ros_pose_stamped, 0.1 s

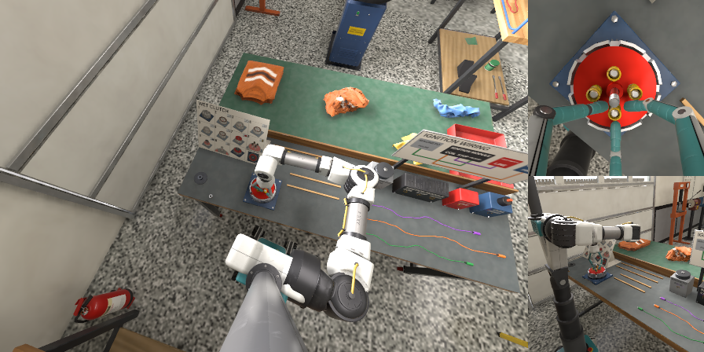R 334 148 91, 0 0 -100, 38 -92 0, 25, tips 0 -19 199, 17 10 199, -17 9 199. Base. Camera 30 20 1119, 34 15 -93, 41 -91 0
pose: {position: {x: 0.3343, y: 0.1484, z: 0.0912}, orientation: {x: 0.981, y: 0.196, z: 0.000, w: 0.002}}
gripper: {position: 0.0255}
thumb: {thumb_x: 0.0000, thumb_y: -0.0193, thumb_z: 0.1992}
index: {index_x: 0.0166, index_y: 0.0097, index_z: 0.1991}
middle: {middle_x: -0.0167, middle_y: 0.0090, middle_z: 0.1988}
base: {forward: 0.0000, left: 0.0000, turn_left: 0.000}

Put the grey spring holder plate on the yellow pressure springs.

pose: {position: {x: 0.3350, y: 0.1483, z: 0.1125}, orientation: {x: 0.981, y: 0.196, z: 0.000, w: 0.002}}
gripper: {position: 0.0264}
thumb: {thumb_x: 0.0000, thumb_y: -0.0203, thumb_z: 0.1992}
index: {index_x: 0.0166, index_y: 0.0092, index_z: 0.1990}
middle: {middle_x: -0.0175, middle_y: 0.0098, middle_z: 0.1988}
base: {forward: 0.0000, left: 0.0001, turn_left: 0.000}
